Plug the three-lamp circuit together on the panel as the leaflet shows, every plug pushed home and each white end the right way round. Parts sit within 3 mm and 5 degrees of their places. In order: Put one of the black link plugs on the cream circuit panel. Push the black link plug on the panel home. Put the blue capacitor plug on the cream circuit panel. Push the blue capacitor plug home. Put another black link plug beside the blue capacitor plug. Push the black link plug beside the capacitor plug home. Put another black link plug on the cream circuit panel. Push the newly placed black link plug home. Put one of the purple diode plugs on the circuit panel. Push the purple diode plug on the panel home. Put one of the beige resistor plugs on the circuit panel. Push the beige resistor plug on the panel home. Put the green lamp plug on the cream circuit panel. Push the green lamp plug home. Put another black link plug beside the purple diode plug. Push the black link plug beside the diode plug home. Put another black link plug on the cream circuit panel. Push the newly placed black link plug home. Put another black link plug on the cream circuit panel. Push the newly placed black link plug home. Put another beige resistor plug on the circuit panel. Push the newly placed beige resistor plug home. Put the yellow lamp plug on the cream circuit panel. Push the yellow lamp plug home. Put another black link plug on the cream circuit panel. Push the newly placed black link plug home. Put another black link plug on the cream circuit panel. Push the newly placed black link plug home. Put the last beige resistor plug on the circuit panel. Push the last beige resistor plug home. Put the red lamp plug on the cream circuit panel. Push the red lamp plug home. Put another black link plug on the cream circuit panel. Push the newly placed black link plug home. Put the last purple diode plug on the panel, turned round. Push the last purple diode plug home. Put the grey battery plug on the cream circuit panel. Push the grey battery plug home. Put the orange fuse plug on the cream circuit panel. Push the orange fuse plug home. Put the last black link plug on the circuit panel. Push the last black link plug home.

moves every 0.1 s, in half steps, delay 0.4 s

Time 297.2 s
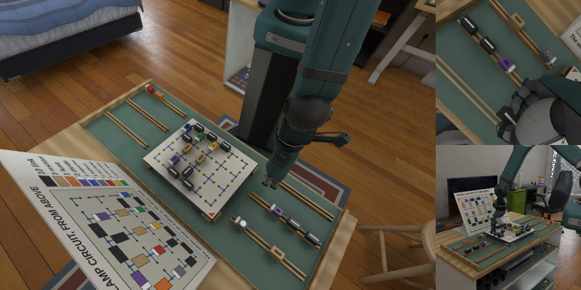C556 R547623322535580549453560436011t518548620i523573599m505575604e550489359

R454508532
R461508527
R468510520
R478518515
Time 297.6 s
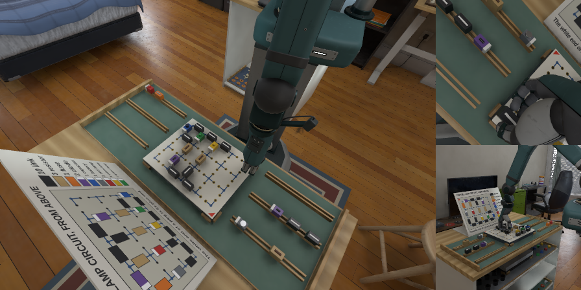C556 R535623330535580549453560436011t518548620i523573599m505575604e542487363

R485526512
R493532505
R498534500
R500534500
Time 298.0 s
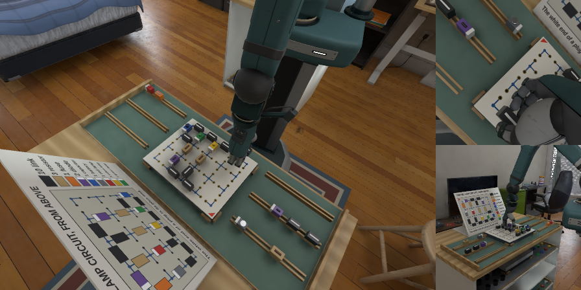C556 R528625334535580549453561436011t518548620i523573599m505575604e537487365

R500528500
R500522500
R500514500
hold
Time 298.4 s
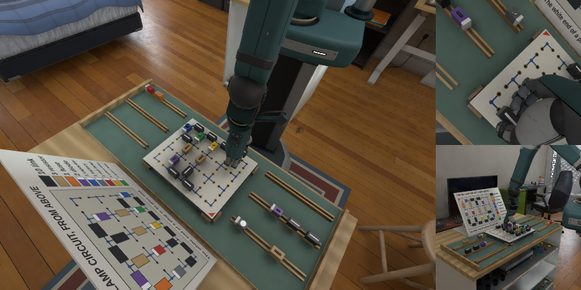C556 R528630335536579549453561436011t518548620i523573599m505575604e535491362

hold
R500508500500498500500
R498510500
R498510500500498500500
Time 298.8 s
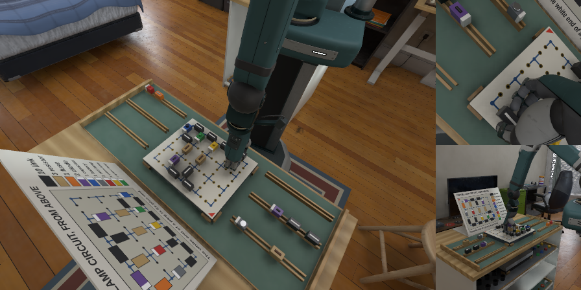C556 R528632335535580549453561436011t518548620i523573599m505575604e535492361

R498510500500498500500
R498510500500498500500
R500512500
R500514500
R500514500
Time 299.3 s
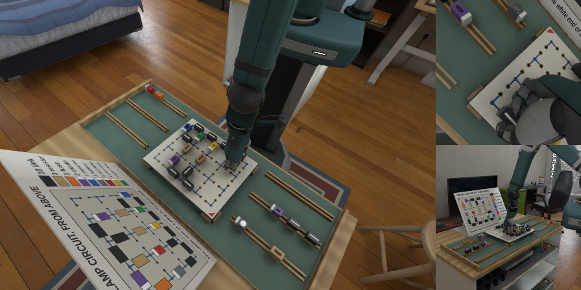C556 R527632335535580550454561435011t518548620i523573599m505575604e535493361

R500514500
R500516500
R500516500
R500514502
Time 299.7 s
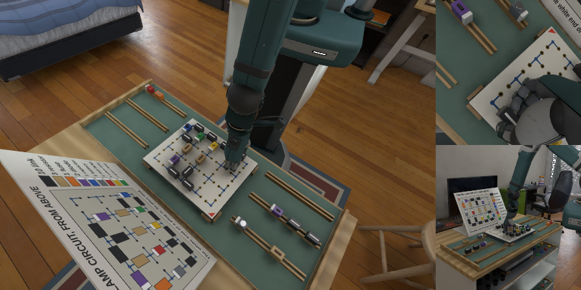C556 R527633335534579550455561435011t518548620i523573599m505575604e534493360

R500514502
R500514502500500500500
hold
R500510500
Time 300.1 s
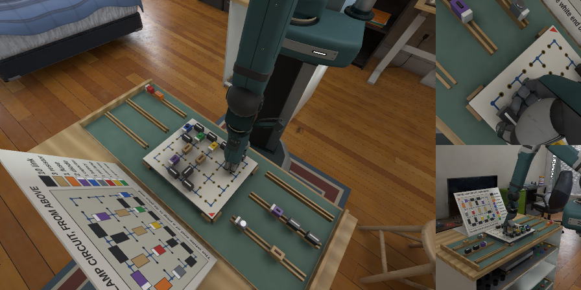C556 R527634335534580550455561435011t518548620i523573599m505574604e534494360

hold
hold
Rt497490503i500499500
Rt496490503i500499500
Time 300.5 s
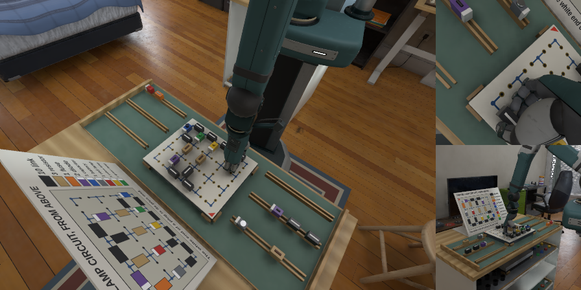C556 R527635335534580550455560434011t518548620i523573599m505574604e534495359

Rt496490503i500501500
Rt498490503i500501500m500501500
Rt499492502
hold
